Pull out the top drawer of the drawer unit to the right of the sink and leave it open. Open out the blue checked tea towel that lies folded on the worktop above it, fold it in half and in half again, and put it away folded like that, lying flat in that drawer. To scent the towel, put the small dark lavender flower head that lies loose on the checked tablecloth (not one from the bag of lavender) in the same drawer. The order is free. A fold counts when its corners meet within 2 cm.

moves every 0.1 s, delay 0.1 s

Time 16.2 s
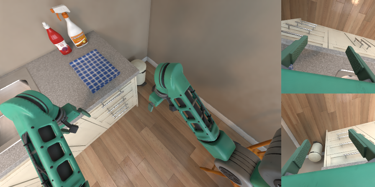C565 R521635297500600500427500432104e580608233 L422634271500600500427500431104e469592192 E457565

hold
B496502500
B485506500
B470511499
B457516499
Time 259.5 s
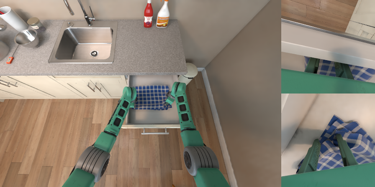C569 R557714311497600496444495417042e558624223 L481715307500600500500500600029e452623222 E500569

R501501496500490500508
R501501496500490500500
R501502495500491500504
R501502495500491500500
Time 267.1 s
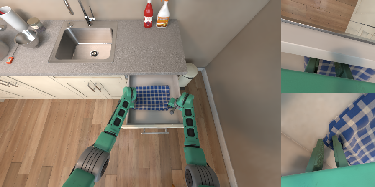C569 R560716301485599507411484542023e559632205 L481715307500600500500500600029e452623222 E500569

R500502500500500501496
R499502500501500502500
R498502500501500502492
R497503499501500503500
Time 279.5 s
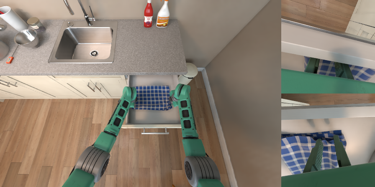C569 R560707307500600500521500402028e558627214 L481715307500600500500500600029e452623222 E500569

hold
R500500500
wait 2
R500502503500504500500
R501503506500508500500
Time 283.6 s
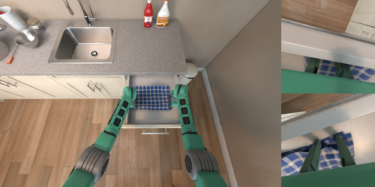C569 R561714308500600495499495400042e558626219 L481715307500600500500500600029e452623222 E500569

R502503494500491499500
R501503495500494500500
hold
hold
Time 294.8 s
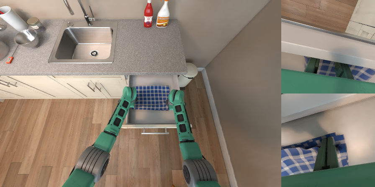C569 R559716303507600500500500400002e557629211 L481715307500600500500500600029e452623222 E500569

R501499494500508500500
R502499493500510500500
R502500492500511500500
R502501492500511500500
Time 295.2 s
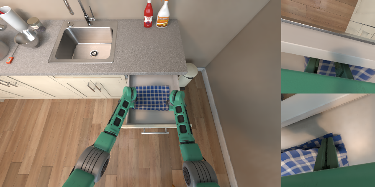C569 R559715300507600500489500401002e557630208 L481715307500600500500500600029e452623222 E500569

R502500493500511500500e501498496 Le500501500
R503500493500511500500
R503500492500511500500
R502501492500511500500
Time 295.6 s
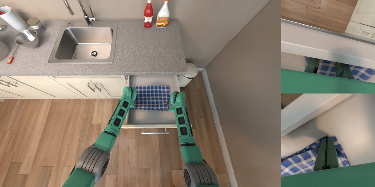C569 R560716297507600499474500404002e557630206 L481716307500600500500500600029e452623222 E500569

R502500493500510500500
R502500495500506500500
hold
hold
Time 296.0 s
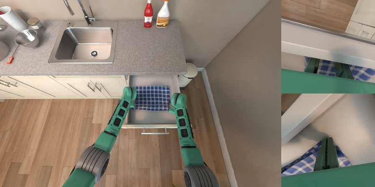C569 R561716295507600498463501407002e557630204 L481715307500600500500500600029e452623222 E500569

hold
hold
R500500500500500500510
R500500500500501500508
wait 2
R500499500
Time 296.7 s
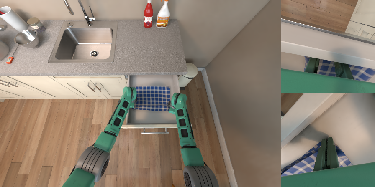C569 R561716295507600498462501407003e557630205 L481715307500600500500500600029e452623222 E500569

R500498500
R500497500
R502497498
R504495497
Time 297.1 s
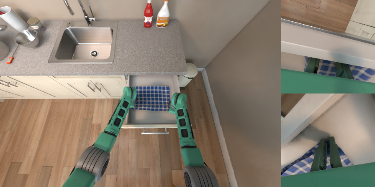C569 R561715295507600498462501407010e557630204 L481715307500600500500500600029e452623222 E500569

R507492497
R507490498500499500520
R504490505500496501500
R500492512500493501500
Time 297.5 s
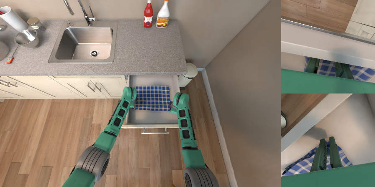C569 R564712294507600498463501407010e558630203 L481715307500600500500500600029e452623222 E500569

R498493520500491501500
R496493524500489501500
R496496525500488501500
R496498525500488501500
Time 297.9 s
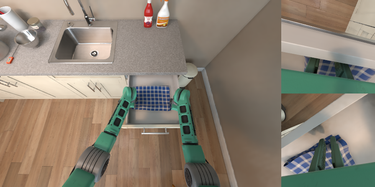C569 R563709303505600499476500403022e558628212 L481715307499600501500499600029e452623222 E500569

R497501521500490501500
R498501517500492501500
R499501510500495501500
hold
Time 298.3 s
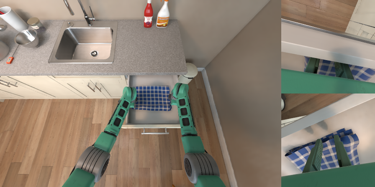C569 R562709311504600499490499401030e558625219 L481715307499600501500499600029e452623222 E500569

R500500500
hold
hold
R501502495501493500496
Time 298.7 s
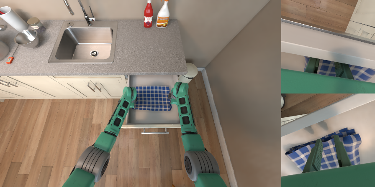C569 R561709311504600499490500400030e558625219 L481715307500600500500500600029e452623222 E500569

R502503490501486499500
R503505487501482499500
R503504489502481499500
R504504489502482499500
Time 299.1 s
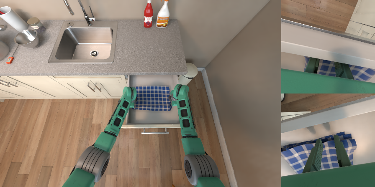C569 R562710308504600502510501400026e558627213 L481715307500600500500500600029e452623222 E500569

R503504489501483499500
R502507493500489500500
R500509497
R500510499
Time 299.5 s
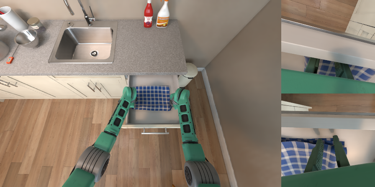C569 R563712304504600504529503404026e558629209 L481715307500600500500500600029e452623222 E500569

R500509499
R500507500
R500505500
R500504500
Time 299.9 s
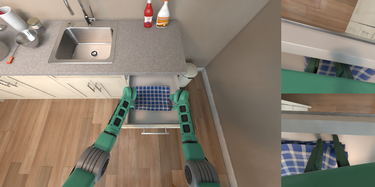C569 R563716304504600504529503404025e558629210 L481715307500600500500500600029e452623222 E500569

R500504499
hold
hold
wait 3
R500503498502500500500
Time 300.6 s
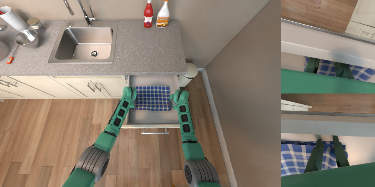C569 R563716305504600505529503404025e558629210 L481716307500600500500500600029e452623222 E500569

R500503498504500501500
hold
R500503498501500500506
R499503499499500500500
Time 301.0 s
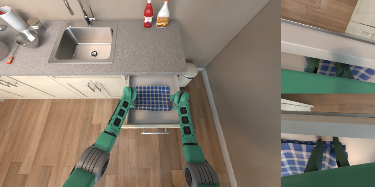C569 R563716305503600509529507404025e558630208 L481716307500600500500500600029e452623222 E500569

R499503499499500500510
R499503500499500500500
R499502500499500500515
R499502501
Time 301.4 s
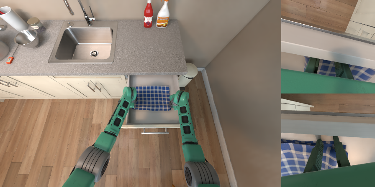C569 R563715306503600508529506404033e558629209 L481716307499600500500500600029e452623222 E500569

R499503500499500499500
R499504498
hold
R499504498
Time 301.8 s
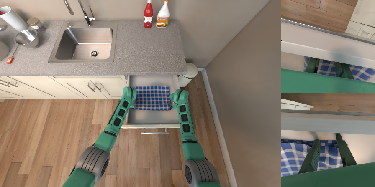C569 R563715306504600507529505404040e558629210 L481716307499600500500500600029e452623222 E500569

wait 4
R499503498502500501500
R500502499505500502495
R501502498505504502500
R501503498504507501490
